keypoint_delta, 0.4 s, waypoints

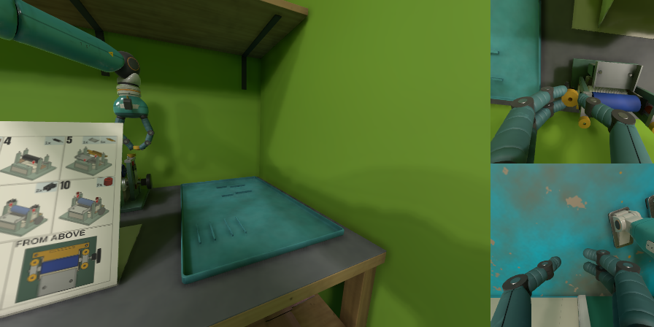R 99 700 -466, 0 100 0, -41 0 91, 33, tips 0 -26 146, 12 24 147, -12 24 147. L -349 43 528, 1 100 0, -90 1 -43, 14, tips 0 15 144, 12 -15 145, -12 -16 146. Base. Head 46 11. Camera 1047, 0 19 98, 100 0 0

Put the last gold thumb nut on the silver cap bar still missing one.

R500500500502500496498500504t500500500i500500500m500500500 L457507512513499500482500498t500475486i500520491m500521491 B500500500 E500500
